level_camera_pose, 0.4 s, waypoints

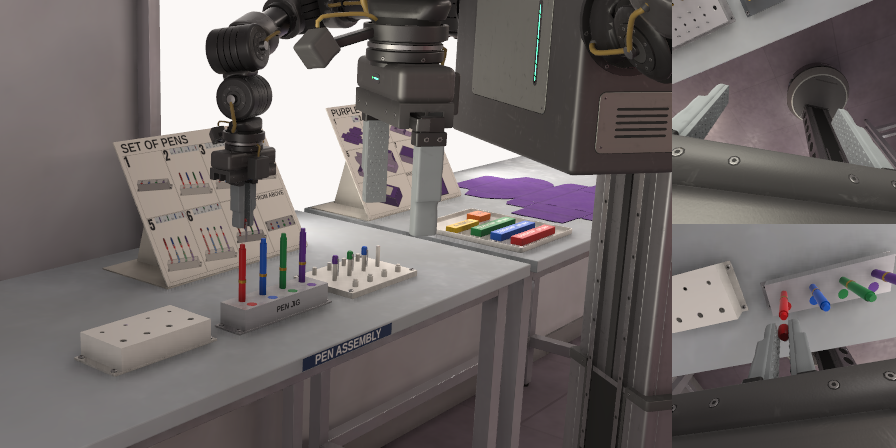R -145 418 1655, 0 100 0, 64 0 77, 11. L 59 193 837, 0 100 0, -29 0 96, 110. Base. Camera 1465, 1 25 97, 100 -3 0
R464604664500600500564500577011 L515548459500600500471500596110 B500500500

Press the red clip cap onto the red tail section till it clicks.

R464607663500600500564500577000 L515549459500600500471500596110
